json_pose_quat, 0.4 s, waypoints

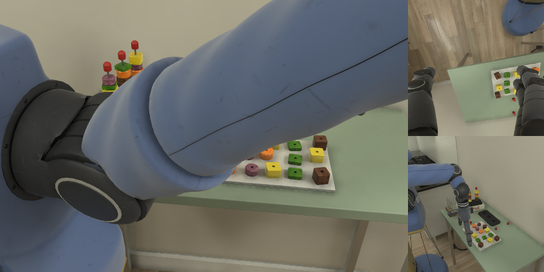R 438 -611 301, 0 0 -100, 0 100 0, 152, tips 0 -92 177, 15 90 178, -15 90 178. Base. Camera -296 -496 674, 78 29 -56, 36 -93 1
{"arm": {"position": [0.438, -0.611, 0.301], "rotation": [0.001, 0.000, -1.000, -0.001], "gripper": 0.152, "thumb": [0.000, -0.092, 0.177], "index": [0.015, 0.090, 0.178], "middle": [-0.015, 0.090, 0.178]}, "base": [0.000, 0.000, 0.000]}

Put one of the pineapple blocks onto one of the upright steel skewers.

{"arm": {"position": [0.437, -0.611, 0.300]}, "base": [-0.078, 0.080, 0.170]}
